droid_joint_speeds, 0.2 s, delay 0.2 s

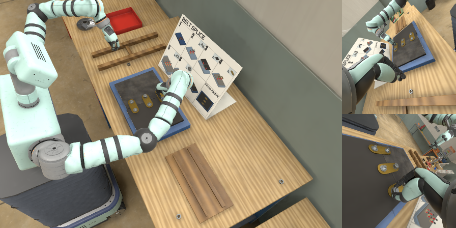R joints 90 31 -50 56 142 -112 -36, 586 -34 909, 0 -1 -100, -44 90 -1, 4, tips 10 26 104, 15 50 106, 5 36 56. L joints 71 95 -40 112 144 -79 -6, 470 271 1004, -1 1 -100, -42 91 1, 0, tips 11 -47 100, 16 -33 102, 4 -37 103. Torso joints 159. Base. Camera 290 -717 1887, 25 50 -83, 90 -44 0

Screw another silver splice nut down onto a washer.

[-0.11, 0.44, -0.22, 0.96, -1.18, 1.09, 1.68, 1.00, 0.010, 0.002, -0.002, 0.000, 0.000, 0.000, 0.000, 0.000, 0.000, 0.00, 0.00, 0.00, 0.00, 0.00, 0.00, 0.00, 1.00, 0.000, 0.000, 0.000, 0.000, 0.000, 0.000, 0.000, 0.000, 0.000, 0.000, 0.000, 0.000, 0.00]
